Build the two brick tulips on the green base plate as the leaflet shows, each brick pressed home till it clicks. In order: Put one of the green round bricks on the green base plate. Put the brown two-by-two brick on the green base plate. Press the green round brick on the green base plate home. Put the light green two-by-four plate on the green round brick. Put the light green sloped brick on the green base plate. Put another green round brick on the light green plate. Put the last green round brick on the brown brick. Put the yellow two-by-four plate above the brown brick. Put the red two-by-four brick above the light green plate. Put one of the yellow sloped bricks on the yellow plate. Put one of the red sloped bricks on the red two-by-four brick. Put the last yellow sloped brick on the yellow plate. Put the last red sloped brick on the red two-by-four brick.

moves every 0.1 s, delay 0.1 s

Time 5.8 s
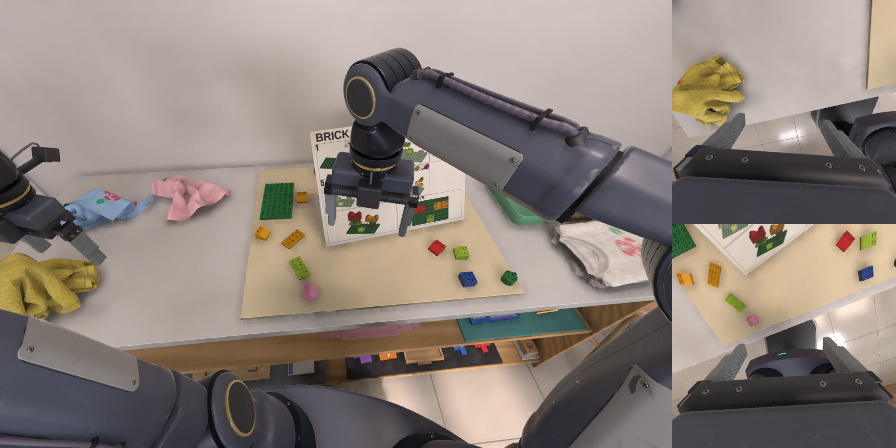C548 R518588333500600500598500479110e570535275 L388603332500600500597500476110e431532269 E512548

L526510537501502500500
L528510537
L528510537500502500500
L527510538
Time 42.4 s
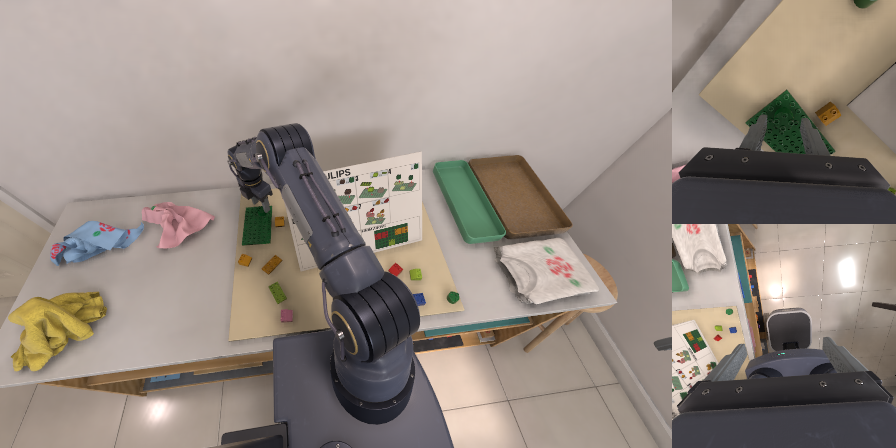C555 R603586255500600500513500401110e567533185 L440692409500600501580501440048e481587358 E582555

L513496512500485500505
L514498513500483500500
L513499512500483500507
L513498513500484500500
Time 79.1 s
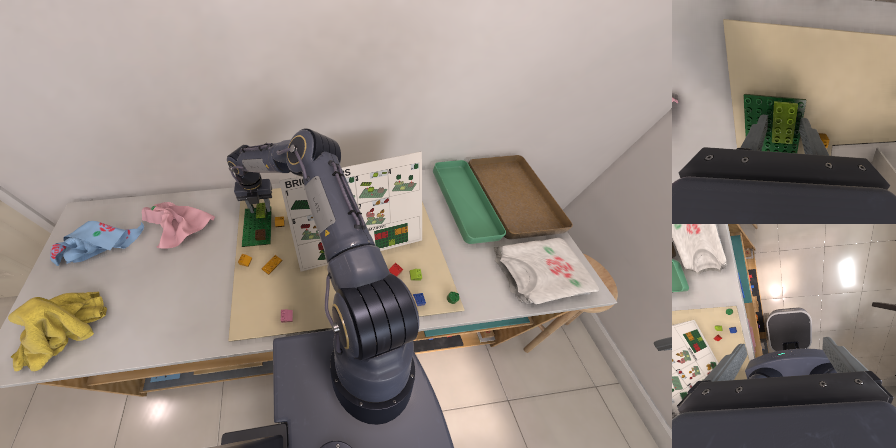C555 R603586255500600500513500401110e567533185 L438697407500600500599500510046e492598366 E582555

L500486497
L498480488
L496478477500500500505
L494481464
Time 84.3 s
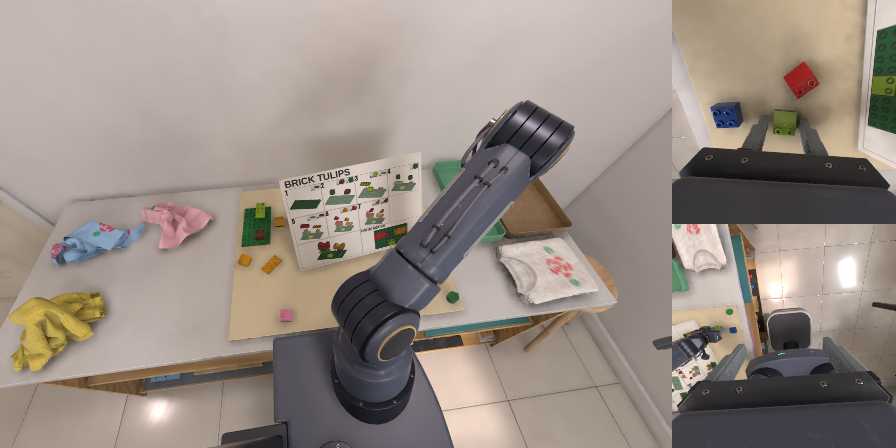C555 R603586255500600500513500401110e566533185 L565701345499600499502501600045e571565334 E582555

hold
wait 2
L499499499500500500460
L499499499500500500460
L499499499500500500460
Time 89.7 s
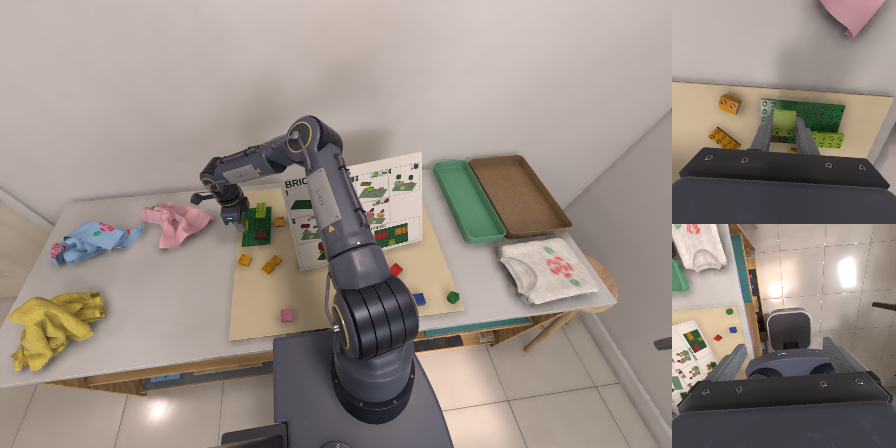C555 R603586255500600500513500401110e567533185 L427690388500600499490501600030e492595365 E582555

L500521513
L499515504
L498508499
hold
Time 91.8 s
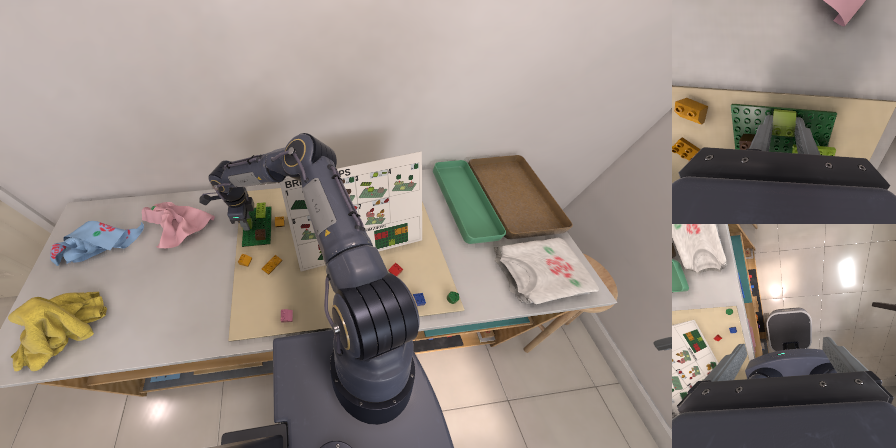C555 R603586255500600500513500401110e567533185 L427699393500600500489500599030e490601365 E582555

L501501499
L501502499e503504501
L501504499
L501505498
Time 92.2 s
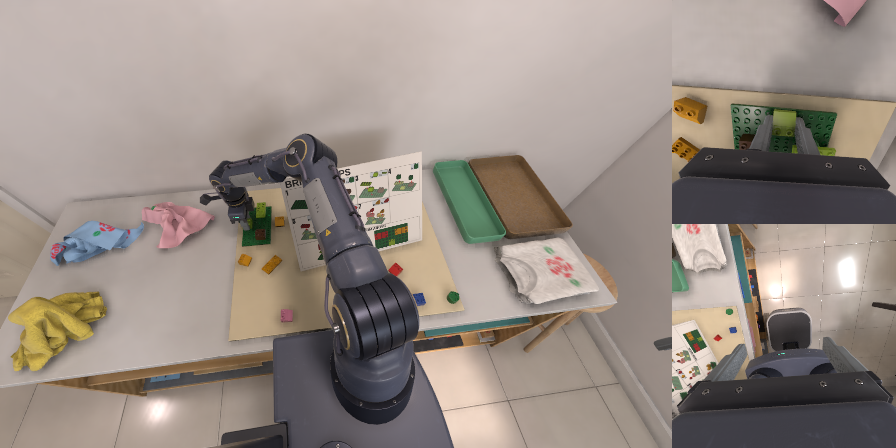C555 R603586255500600500513500401110e567533185 L427699393499600500490500599030e491602366 E582555

L501507499
L501508499
L501507499
L501509499
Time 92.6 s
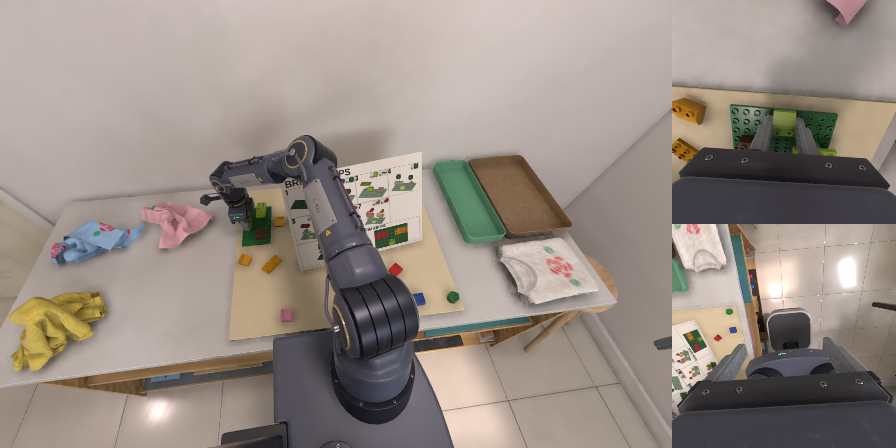C555 R603586255500600500513500401110e566533186 L427700393499600500490500599030e490603366 E582555

L501510499
L501511499
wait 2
L501509499
L501506499
L501504498
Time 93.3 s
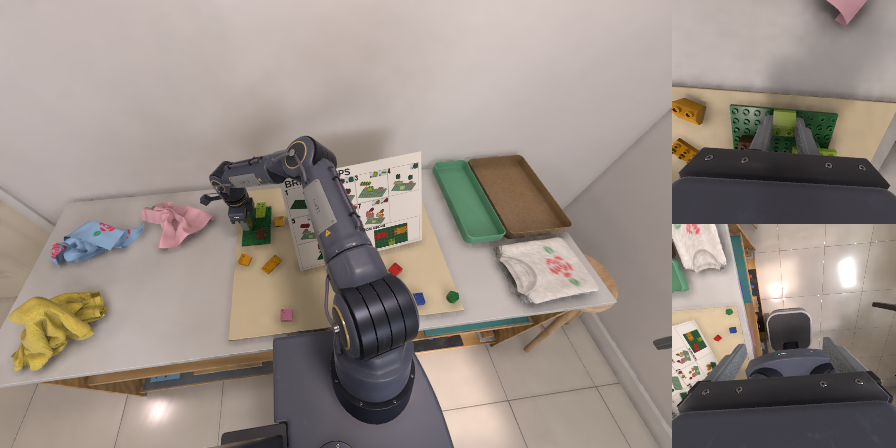C555 R603586255500600500513500401110e566533186 L426700393499600500490500599030e490603366 E582555

L501501498
L501500499
L500498499
L500497499
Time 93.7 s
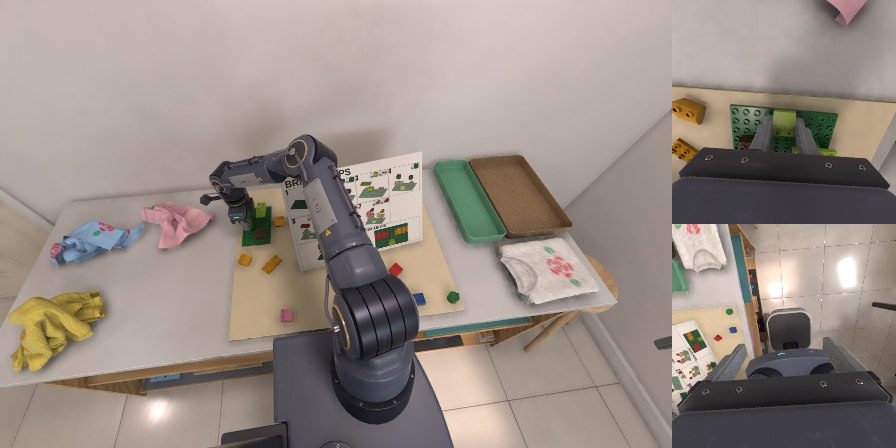C555 R603586255500600500513500401110e567533185 L427700393499600500490500599030e491602366 E582555

L500496499
hold
hold
hold
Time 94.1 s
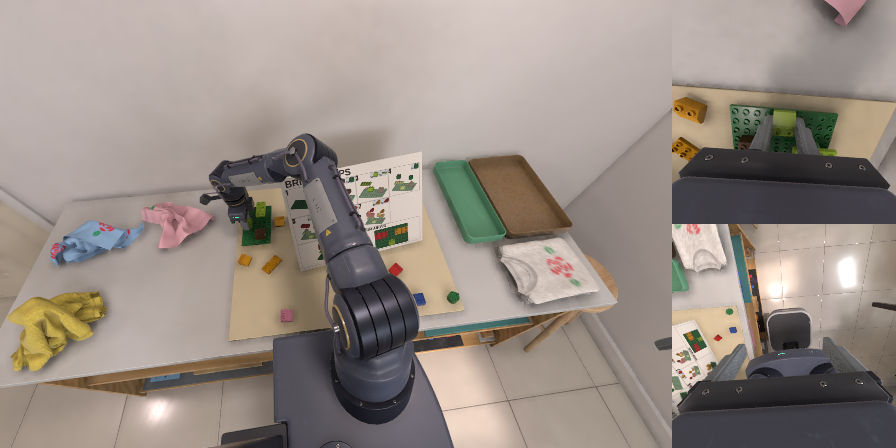C555 R603586255500600500513500401110e567533185 L427699393499600500490500599030e491602366 E582555

L500501500
L500503499500500500516
hold
L500500499
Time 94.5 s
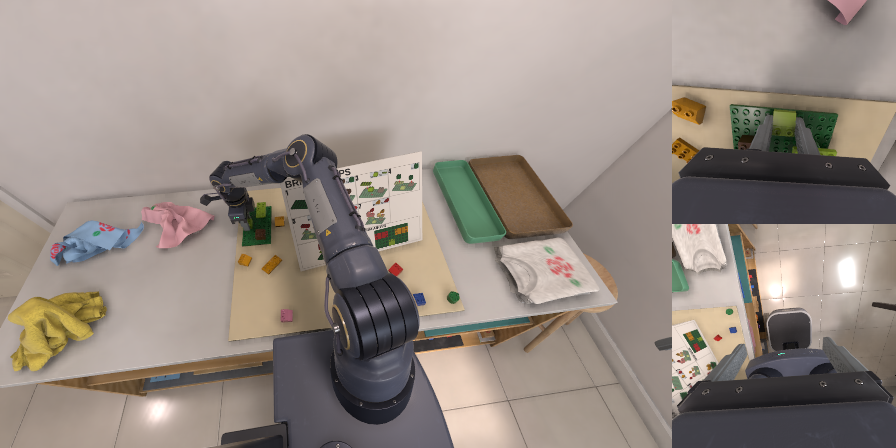C555 R603586255500600500513500401110e567533185 L427700393499600500490500599031e490602366 E582555

hold
hold
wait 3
L500494499
L500488500
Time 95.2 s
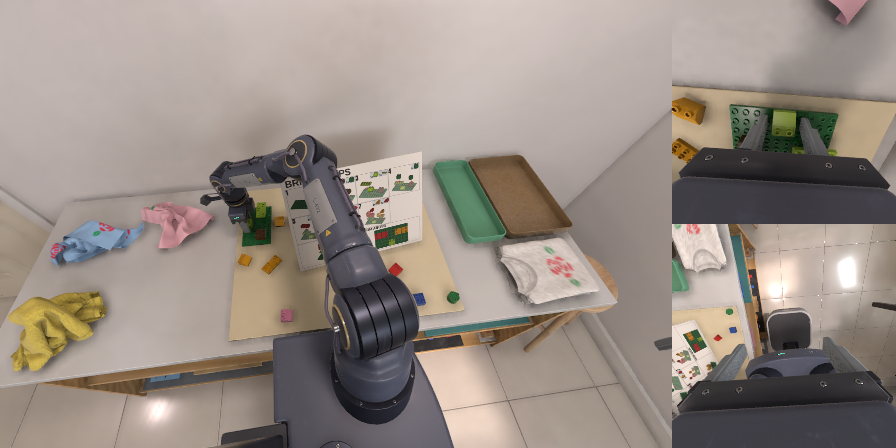C555 R603586255500600500513500401110e567533185 L427699393500600500489500599046e491602365 E582555

L501479500
L503475500500502500500
L504479504500508500500
L505486508500514500500
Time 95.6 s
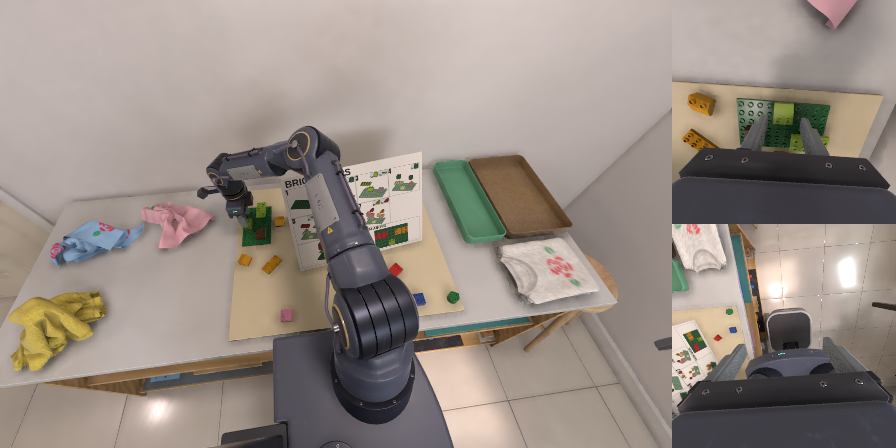C555 R603586255500600500513500401110e567533185 L428690394499600500495500600046e493596365 E582555

L506493509500517500500
L506496510500518500503
L507498511500518500500
L507498510500518500504
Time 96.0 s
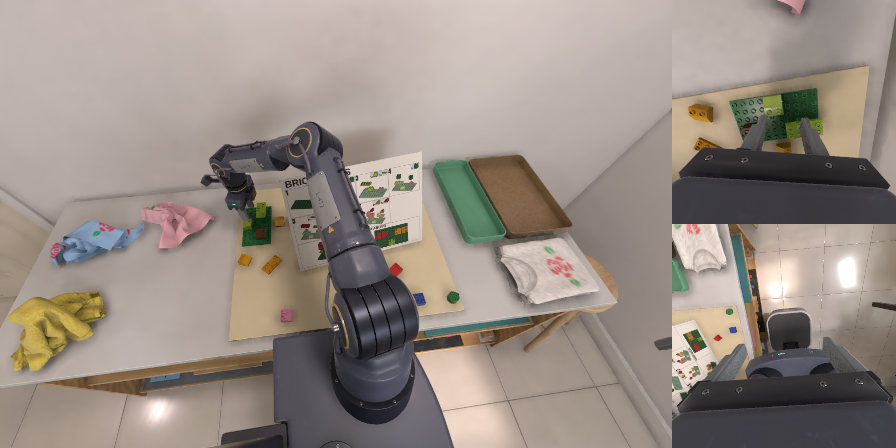C555 R603586255500600500513500401110e567533185 L431689398499600500520500598046e493594365 E582555

L507498511500518500500
L507498512500518500500e504505502
L508499512500518500500
L508499511500518500500
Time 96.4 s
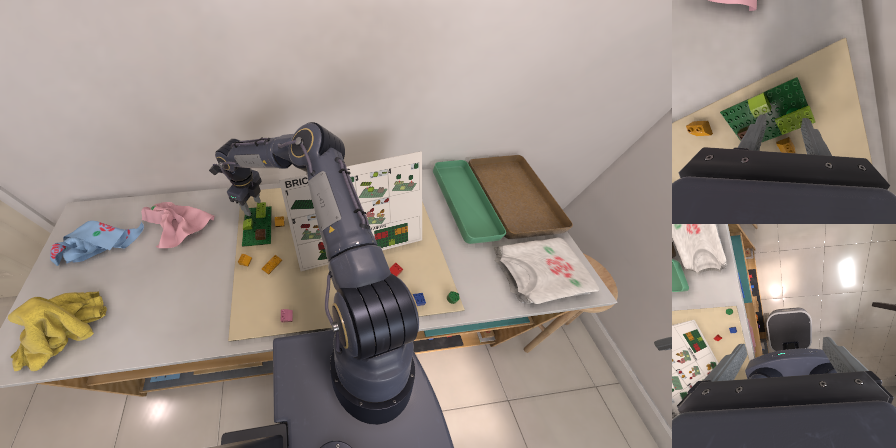C555 R603586255500600500513500401110e567533185 L434688404499600500546500589050e495596366 E582555

L508498510500518500500
L510498512500518500500
L515499513500517500500
L520501513500518500500
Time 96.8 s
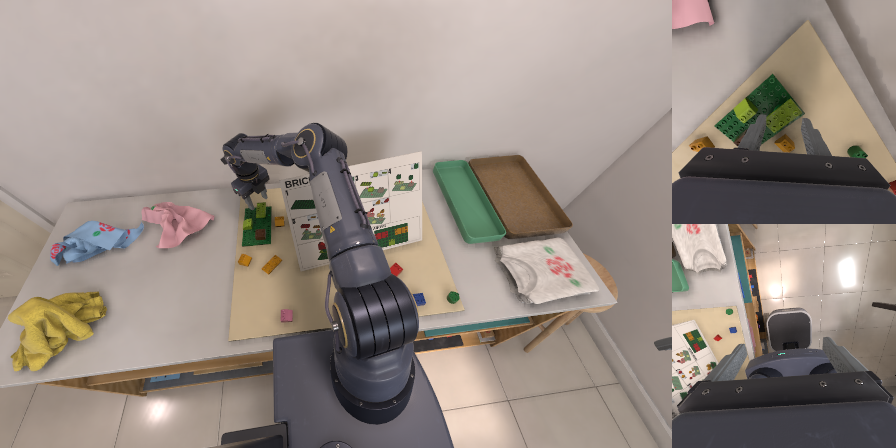C555 R603586255500600500513500401110e567533185 L439688409499600500567501574050e497596367 E582555

L521501514500518500500
L520500514500518500500
L521500514500517500500
L522500513500517500500
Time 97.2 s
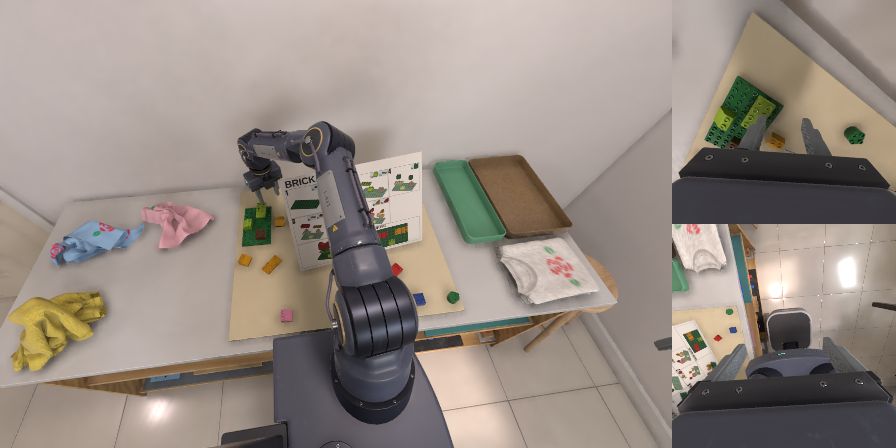C555 R603586255500600500513500401110e567533185 L448689416499600500584501554050e501595368 E582555

L523500514500518500500
L523499514500518500500
L525501514501517500500
L529503513501515500500
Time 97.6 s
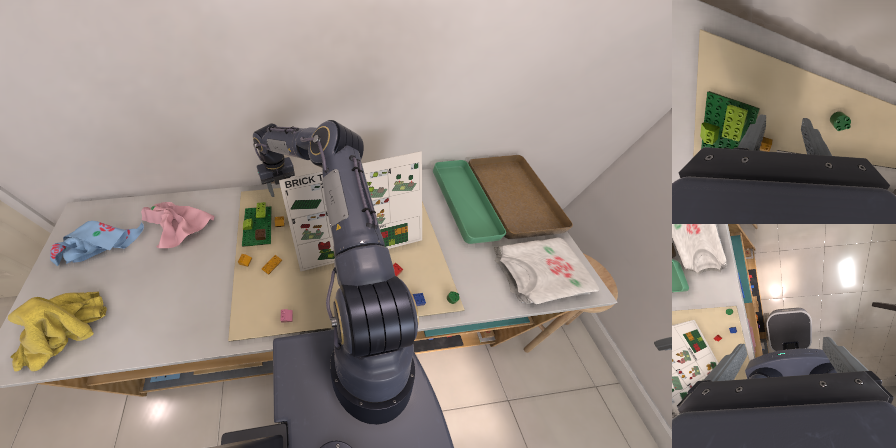C555 R603586255500600500513500401110e567533185 L458689422499600501595501530050e505595368 E582555

L534506511500511500500
L539507509500508500500
L539507508500506500500e524503503
L536505508500505500500e523504502
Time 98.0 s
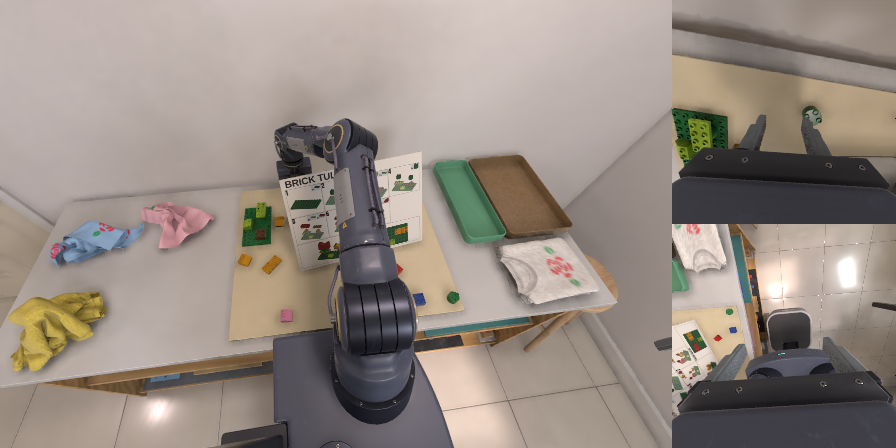C555 R603586255500600500513500401110e566533185 L474692427499600501599501517050e514595369 E582555

L526503506500504500500
L516501503
L507500501500501499500
hold
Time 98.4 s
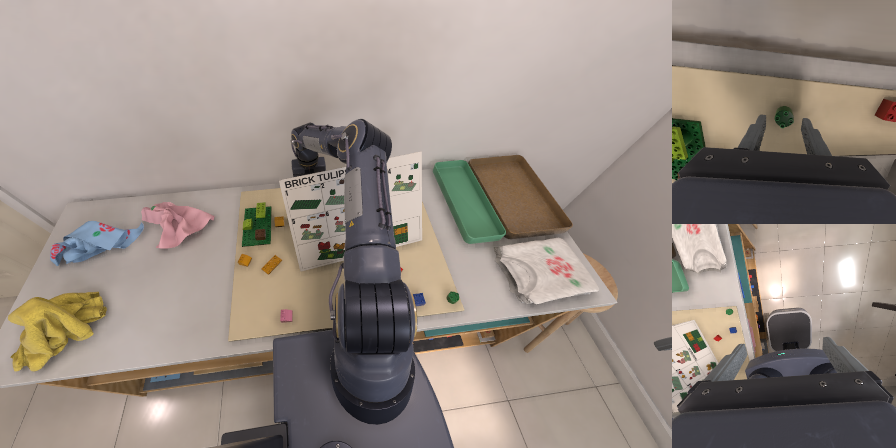C555 R603586255500600500513500401110e566533185 L482693429499600501599501513050e519596370 E582555

hold
hold
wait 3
L499498498
hold
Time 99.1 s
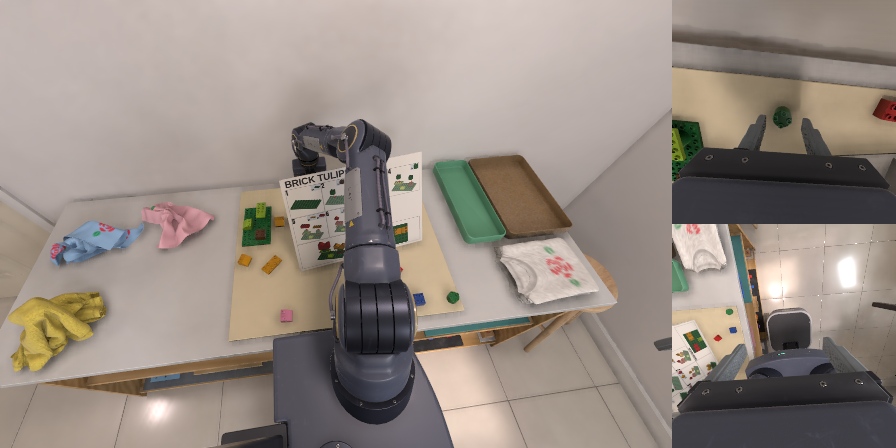C555 R603586255500600500513500401110e566533185 L482693429500600500599500513050e519596370 E582555

hold
hold
L499502499
L499505498500500500495
L499509498
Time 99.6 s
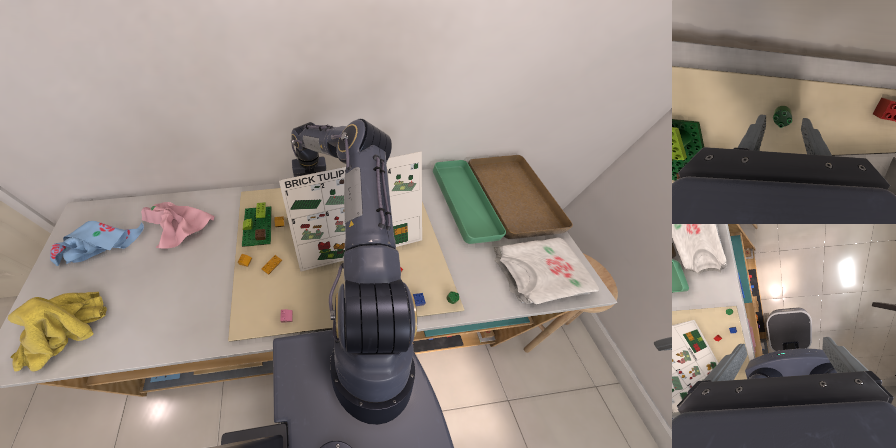C555 R603586255500600500513500401110e566533185 L482694428500600500599500513050e518597370 E582555

L499511498
L499512498
L499512498
L499509499
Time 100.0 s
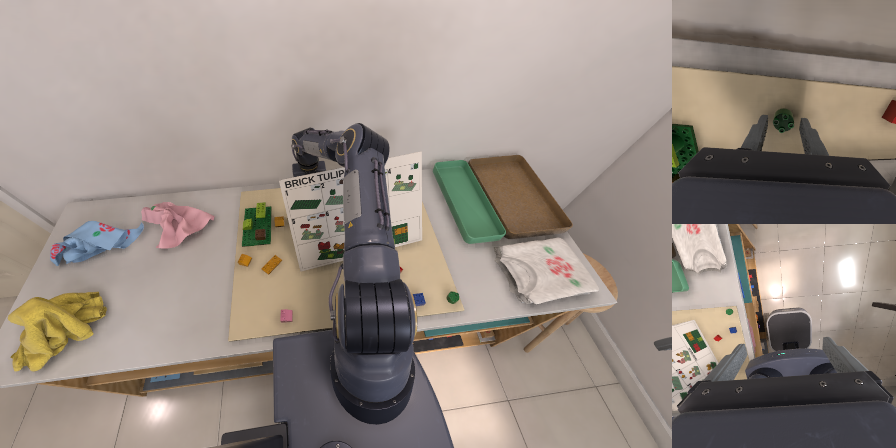C555 R603586255500600500513500401110e566533185 L482699428500600500599500513045e518600370 E582555

L499505499
hold
hold
hold
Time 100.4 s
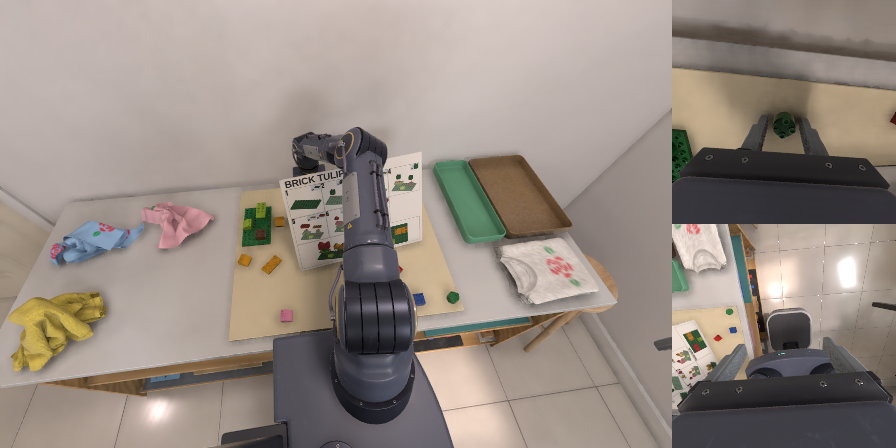C555 R603586255500600500513500401110e566533185 L482701428500600500599500513045e517601370 E582555

L499499499500500500460
L499499499500500500460
L499499499500500500460
hold
L500499499500500500461
hold
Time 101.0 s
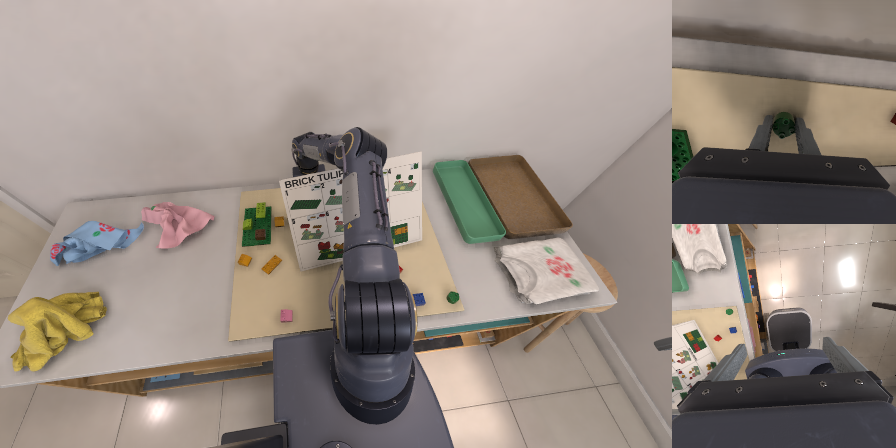C555 R603586255500600500513500401110e566533185 L482701428500600500599500513031e517601370 E582555

hold
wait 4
L499494500
L499488500
L498480500
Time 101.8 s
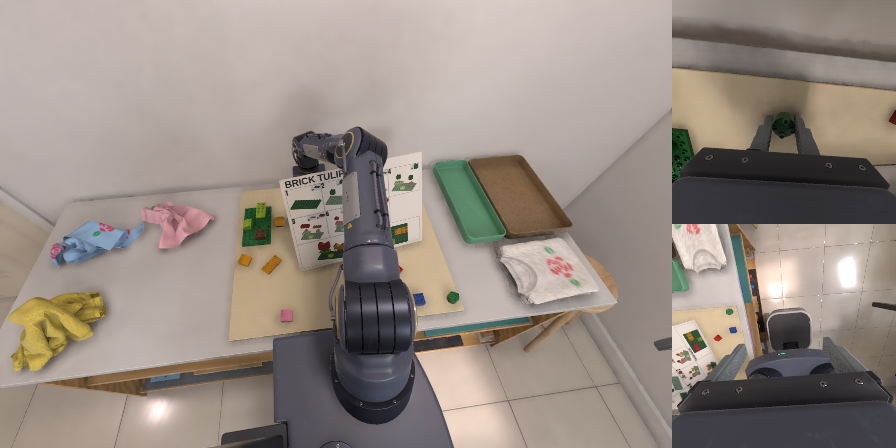C555 R603586255500600500513500401110e566533185 L482699428500600500599500513030e518600370 E582555

L496475499500501500500
L485474498500504500500
L473479495500507500500
L464484493500509500500
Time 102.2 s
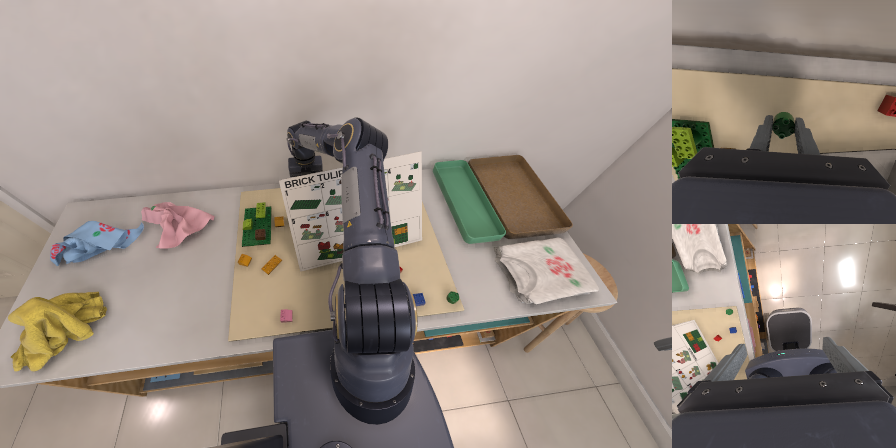C555 R603586255500600500513500401110e566533185 L476690428499600500600501507030e515594369 E582555

L462488491500510500500
L462490489500511500500
L465491488501512500500
L468494485501514500500
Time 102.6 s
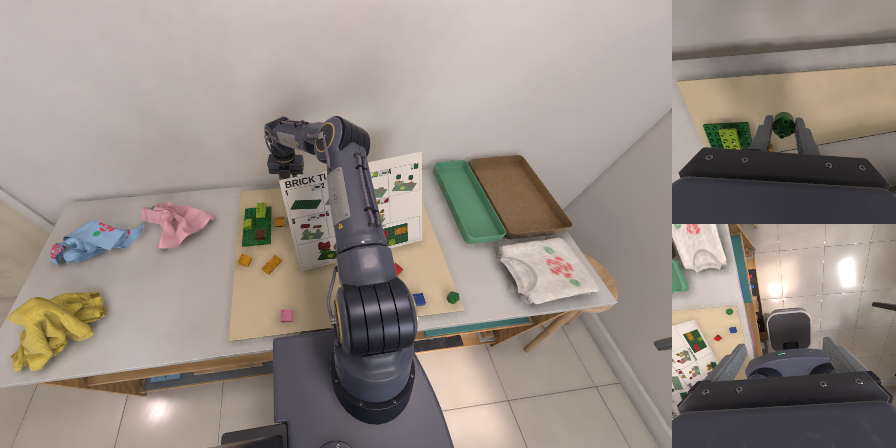C555 R603586255500600500513500401110e567533185 L461685424500600501600500491030e505593368 E582555

L469497480500516500500e485497496
L472499479500517500500e485498497
L473499479500518500500e486499497
L473500479500518500500e484498495
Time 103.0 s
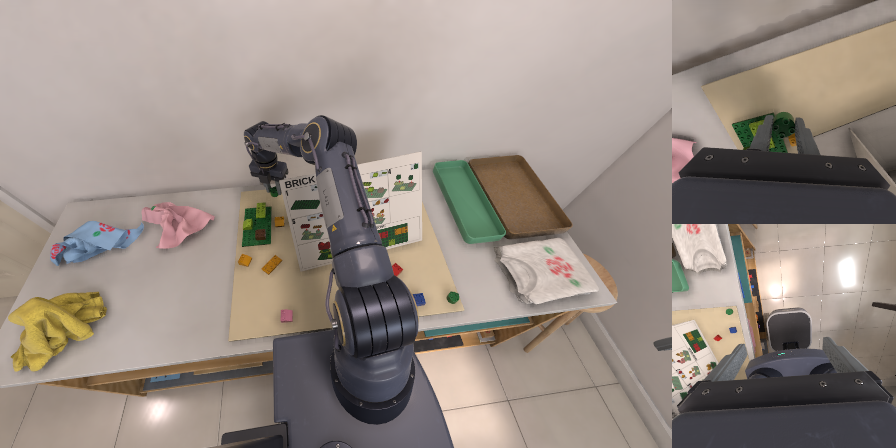C555 R603586255500600500513500401110e567533185 L449685416500600501594500467030e499591366 E582555

L473501479500516501500
L478507481500511501500
L485513484499506500500
L492515490500503500500
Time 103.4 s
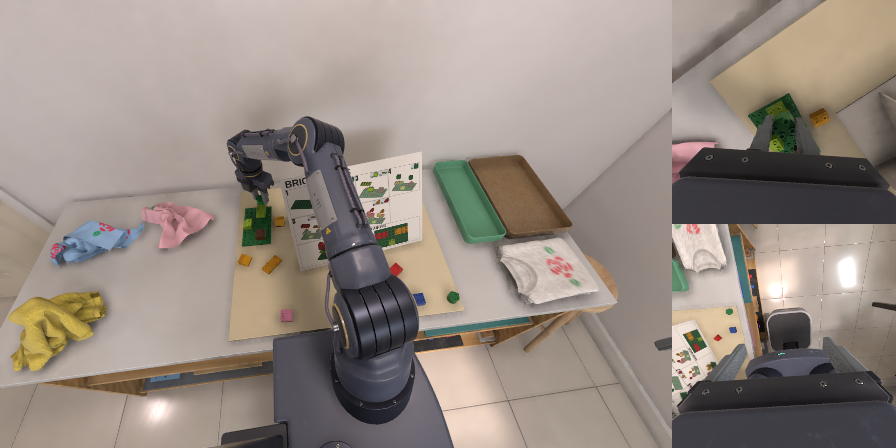C555 R603586255500600500513500401110e567533185 L440688408500600500587500451030e493591365 E582555

L496512496
L499506498
hold
hold
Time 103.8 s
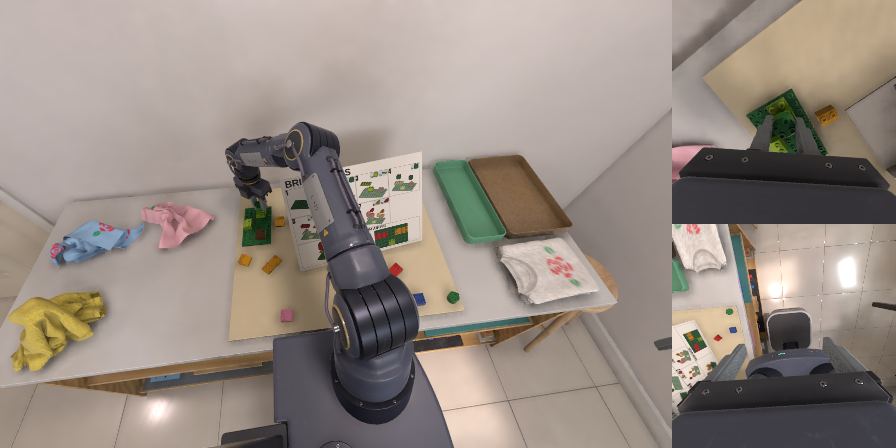C555 R603586255500600500513500401110e567533185 L438691407499600501587501450030e492593365 E582555

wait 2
L500500499
L501502499
L501502499
L501502498
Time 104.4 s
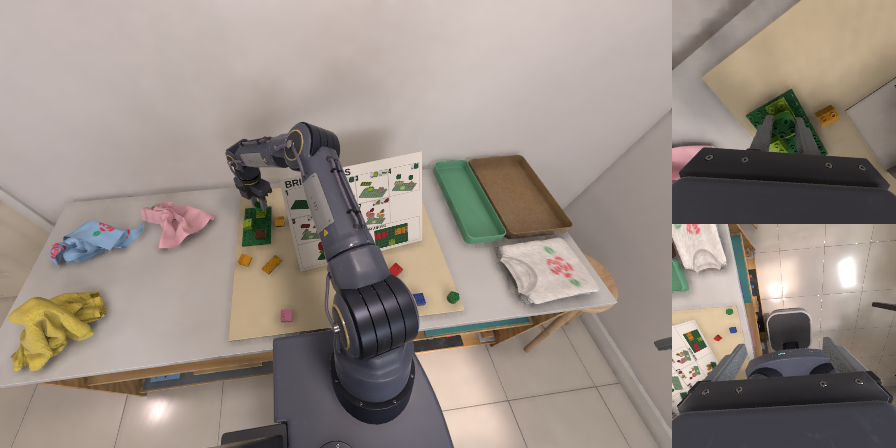C555 R603586255500600500513500401110e567533185 L439692407499600501587501450030e492593365 E582555

L500500498500501500500
hold
L500500499
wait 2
L500501499
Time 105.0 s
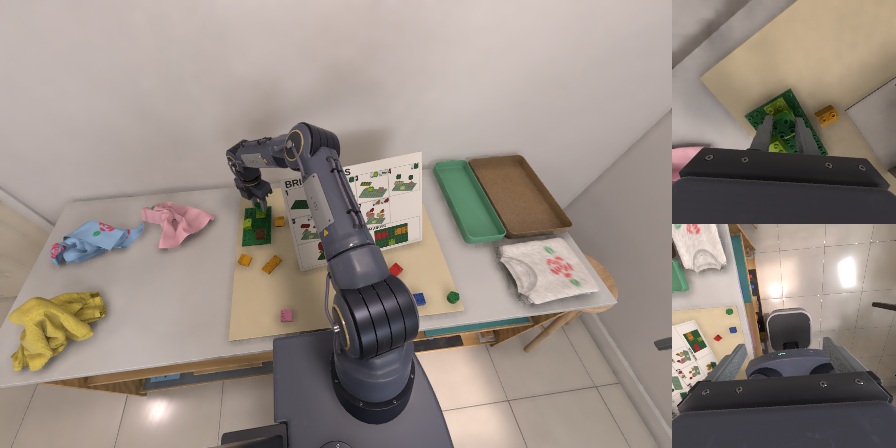C555 R603586255500600500513500401110e567533185 L439692407499600501586501449030e492593365 E582555

L500503499
L501504498
L501505498
L501507498
L501508499
L501507499
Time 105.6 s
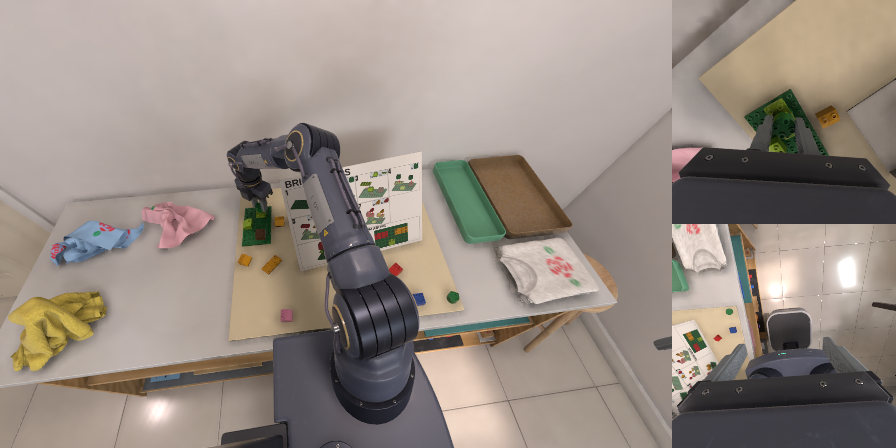C555 R603586255500600500513500401110e567533186 L439693407499600501586501449031e492594365 E582555

L500508499
L500510499
L500511499
L500512499
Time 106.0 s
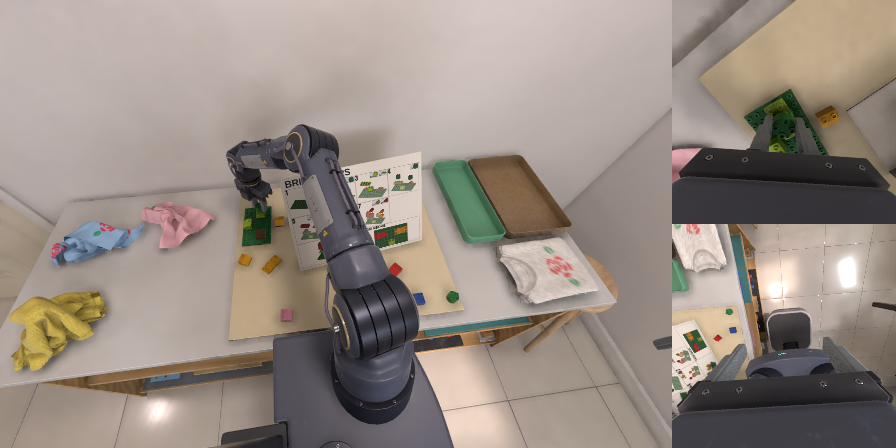C555 R603586255500600500513500401110e566533186 L438693408500600501586501449031e491595366 E582555

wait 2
L500509499
L500507499
L500505499
L500502499
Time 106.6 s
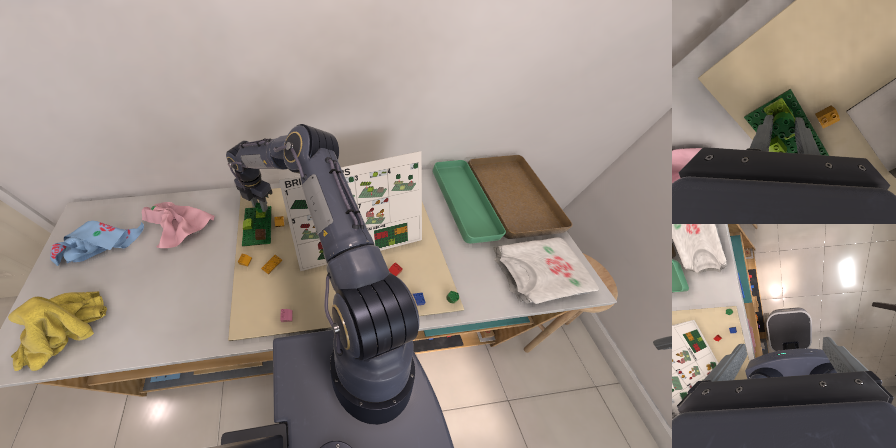C555 R603586255500600500513500401110e566533186 L439693407500600501586501449030e491594365 E582555

L500501500
L500499500
L500498499
L501497499
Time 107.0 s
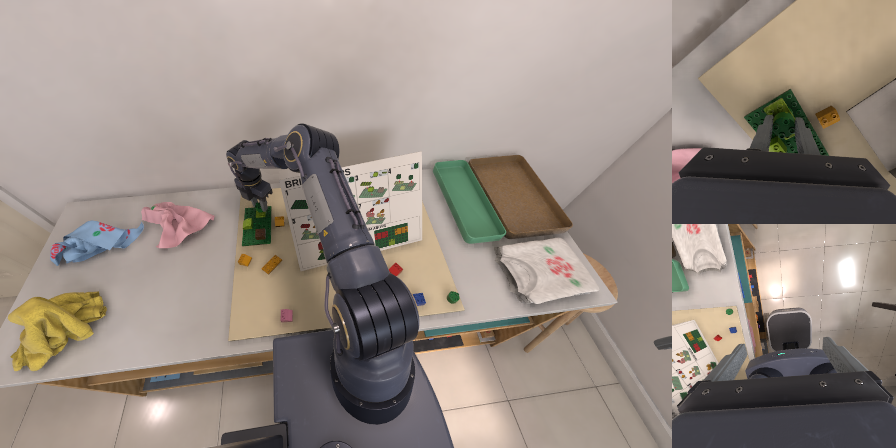C555 R603586255500600500513500401110e567533185 L439693407499600501586501449030e492594365 E582555

L501496499
L500497499
hold
hold
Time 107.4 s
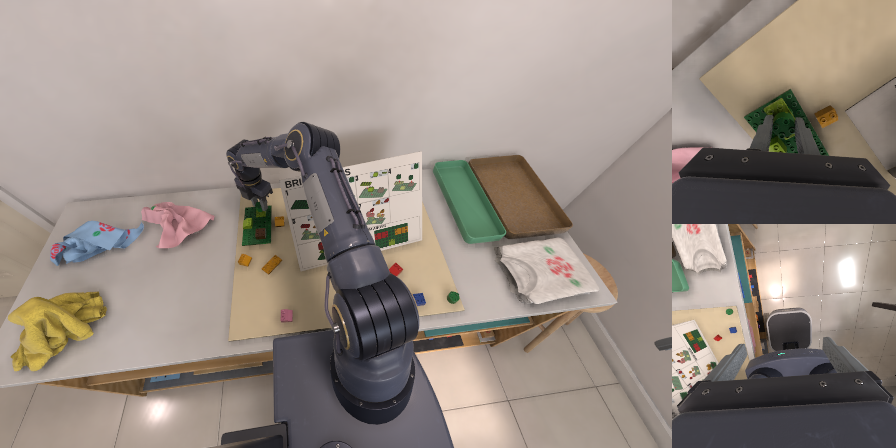C555 R603586255500600500513500401110e567533185 L439692407499600501586501449030e492593365 E582555

hold
L500501499
L500502499500500500515
L500502499
L500500499
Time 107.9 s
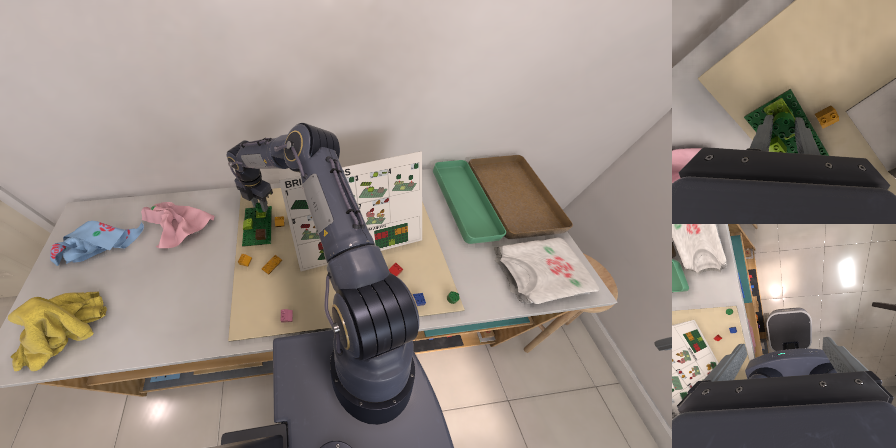C555 R603586255500600500513500401110e567533185 L439693407499600501586501449030e492594365 E582555

hold
hold
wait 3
L500493499
L500486497
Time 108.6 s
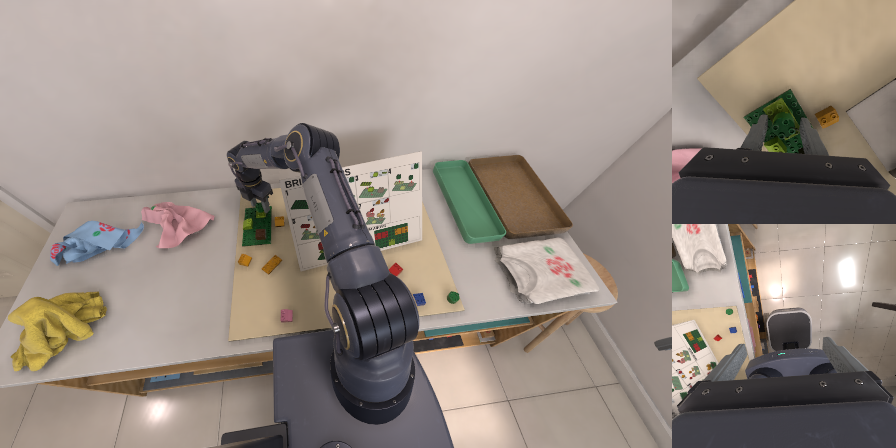C555 R603586255500600500513500401110e567533185 L439693407499600501586501449045e492593365 E582555

L500479490500499500500
L499477481500498499504
L494481470500496499500
L490486459500494500506
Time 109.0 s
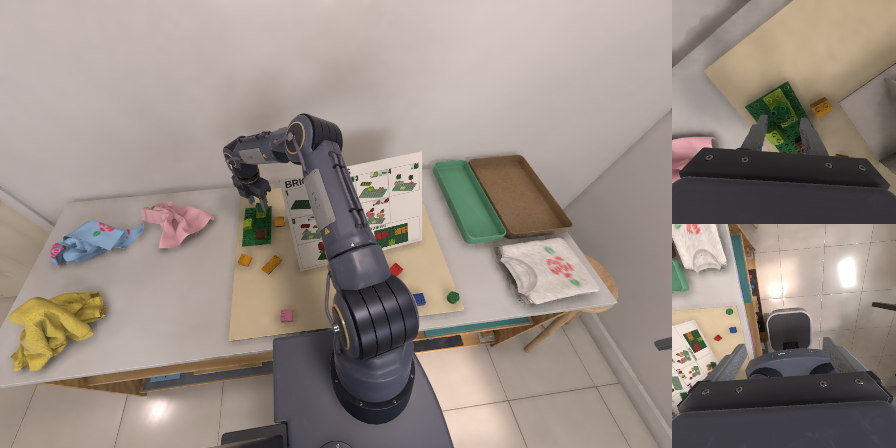C555 R603586255500600500513500401110e567533185 L439685402500600501587500451048e493584362 E582555

L492489451500493500500e502475491
L497489450500494500500
L503490450500495500500
L507491451500495500500
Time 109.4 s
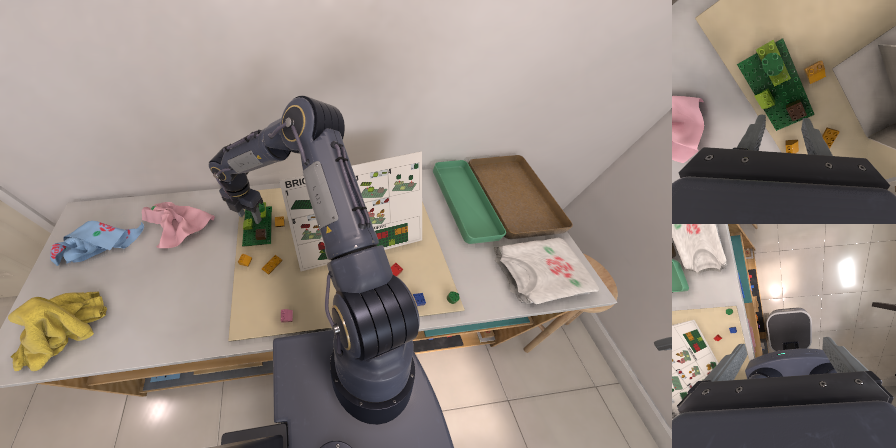C555 R603586255500600500513500401110e567533185 L436680382500600501591501459051e494572358 E582555

L510492450499494500500
L512492452499494500500
L517490456500495500500
L522488463500496499500
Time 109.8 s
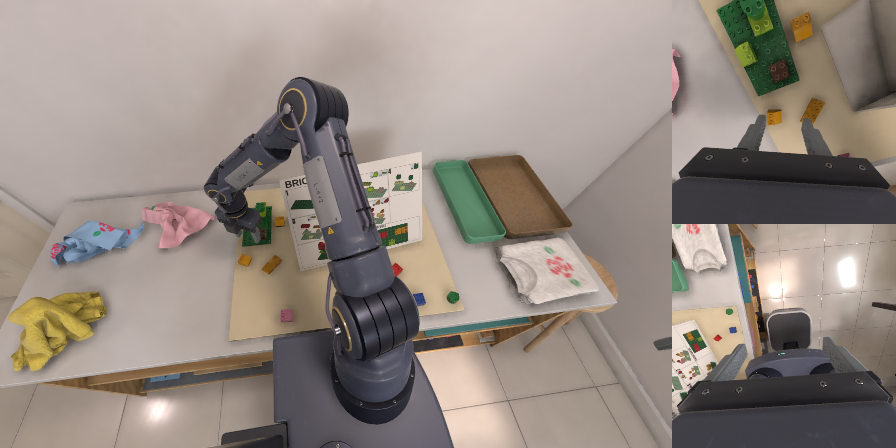C555 R603586255500600500513500401110e567533185 L440677362499600501594501467051e496561352 E582555

L532486473
L541487484
L545489491
L545490493
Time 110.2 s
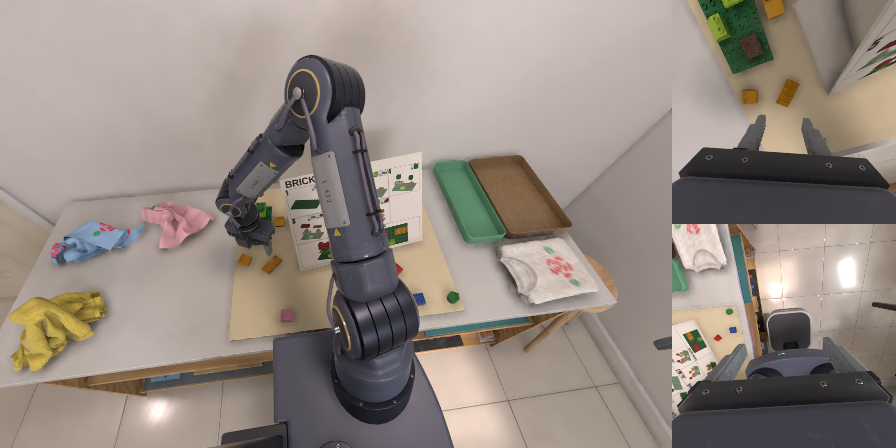C555 R603586255500600500513500401110e567533186 L455672352500600501595501470051e504550344 E582555

L547490493
L548491494
L550494499
L548496505
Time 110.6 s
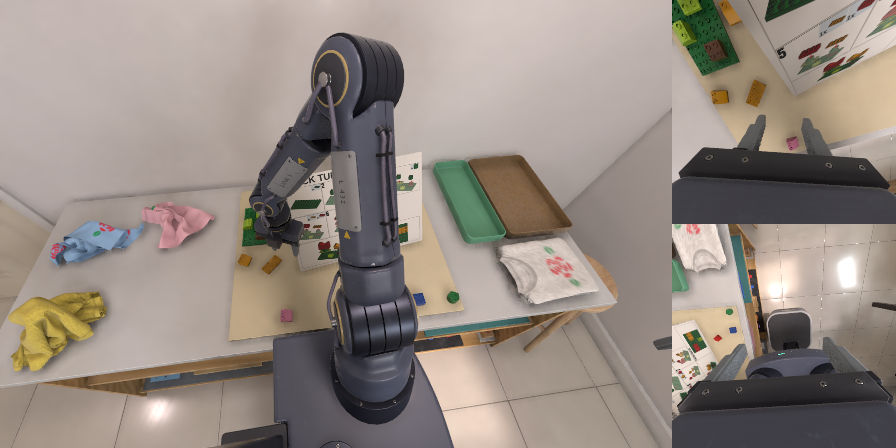C555 R603586255500600500513500401110e567533186 L475668350500600501595501470051e514541335 E582555

L548498509
L548498512
L548498512500500500500
L548498511
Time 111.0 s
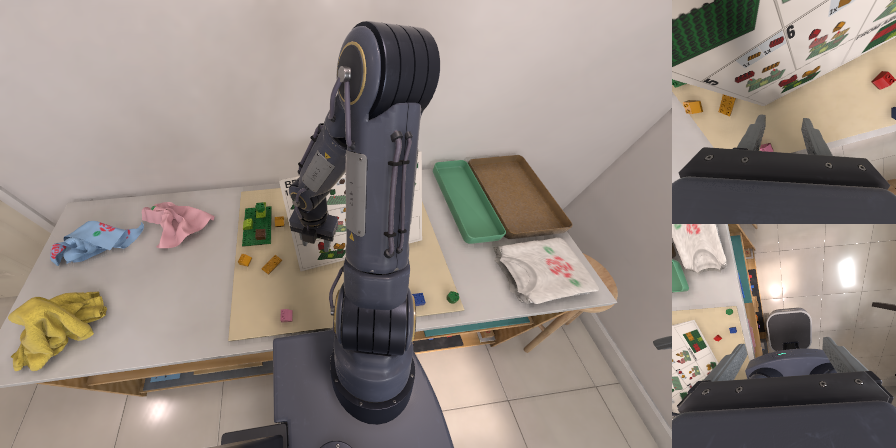C555 R603586255500600500513500401110e566533186 L496667354500600501595501469051e520537329 E582555

L548500508
L549504505e519501500
L551509500
L551511498
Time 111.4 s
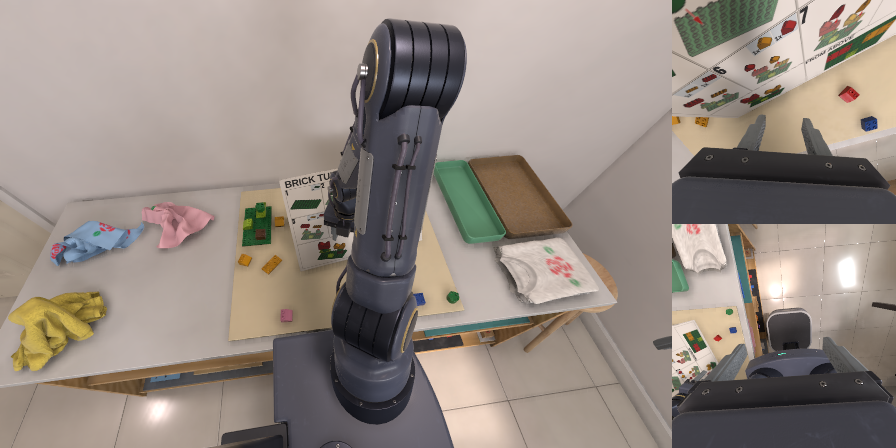C555 R603586255500600500513500401110e566533186 L517669357499600501595501469051e528537329 E582555

L550512496
L548512495
L547513493
L544513492
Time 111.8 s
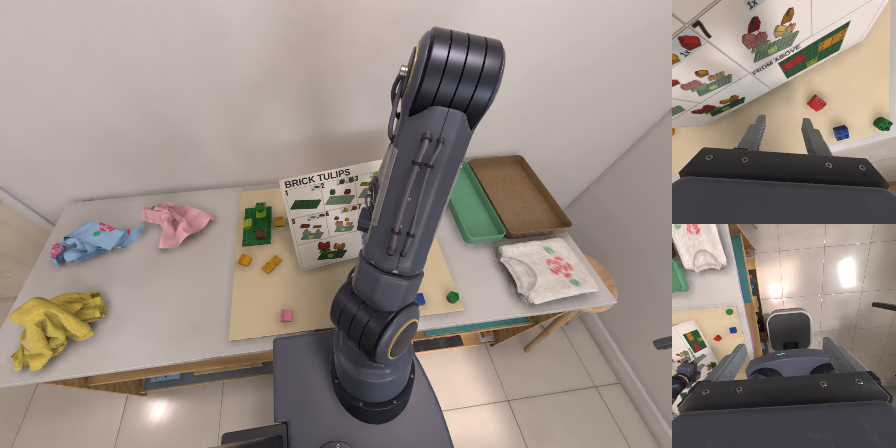C555 R603586255500600500513500401110e566533186 L538674356499600501595501469051e541541331 E582555

L543514488
L543513483
L541512477
L539512473
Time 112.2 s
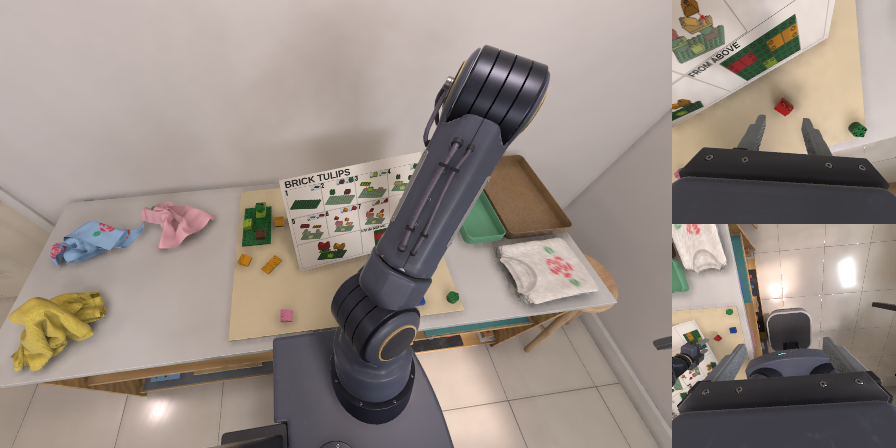C555 R603586255500600500513500401110e566533185 L556681350499600501595501469051e555546328 E582555

L538513472
L538515474
L540517473
L540517472
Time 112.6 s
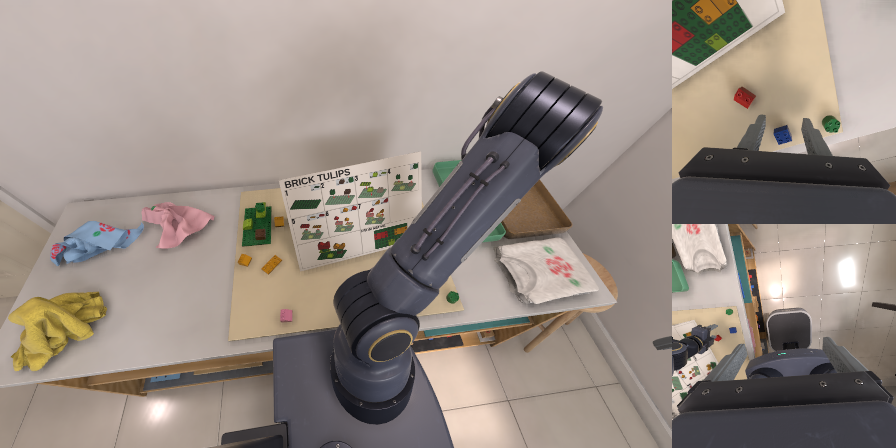C555 R603586255500600500513500401110e566533186 L573687339499600501595501469051e570552321 E582555

L537514474
L532511477
L523507483
L515505488
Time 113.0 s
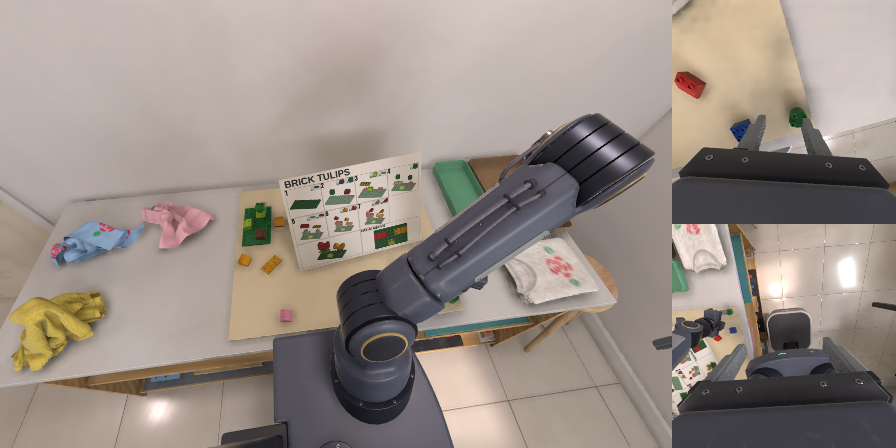C555 R603586255500600500513500401110e566533186 L588693329499600501595501469051e580558311 E582555

hold
L501500498
hold
hold
